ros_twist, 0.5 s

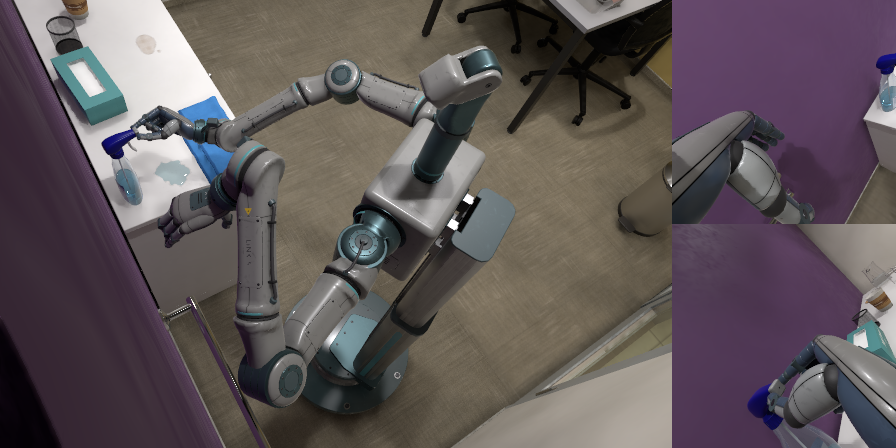R 710 176 1036, 31 95 1, 93 -31 18, 0, tips 18 33 122, 16 63 122, 7 32 70, -8 29 64, -17 31 56. L 346 360 1227, 0 0 -100, -73 -68 0, 88, tips 15 4 122, 21 -98 121, 4 -99 123, -12 -99 120, -28 -98 100. Camera -8 662 2075, 15 -48 -87, -83 -54 15

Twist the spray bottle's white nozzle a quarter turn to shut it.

right_twist: {linear: {x: 0.000, y: 0.000, z: 0.000}, angular: {x: 0.00, y: 0.00, z: 0.00}}
right_gripper: {position: 0.023}
right_thumb: {thumb_x: -0.002, thumb_y: -0.039, thumb_z: 0.004}
right_index: {index_x: -0.003, index_y: 0.040, index_z: 0.005}
right_middle: {middle_x: 0.000, middle_y: 0.002, middle_z: 0.015}
right_ring: {ring_x: 0.000, ring_y: 0.001, ring_z: 0.019}
right_little: {little_x: -0.003, little_y: 0.000, little_z: 0.016}
left_twist: {linear: {x: 0.000, y: 0.000, z: 0.000}, angular: {x: 0.00, y: 0.00, z: 0.00}}
left_gripper: {position: 0.050}
left_thumb: {thumb_x: 0.002, thumb_y: -0.046, thumb_z: -0.004}
left_index: {index_x: 0.000, index_y: 0.026, index_z: 0.003}
left_middle: {middle_x: 0.000, middle_y: 0.019, middle_z: -0.002}
left_ring: {ring_x: 0.000, ring_y: 0.020, ring_z: 0.001}
left_little: {little_x: 0.002, little_y: 0.017, little_z: 0.005}
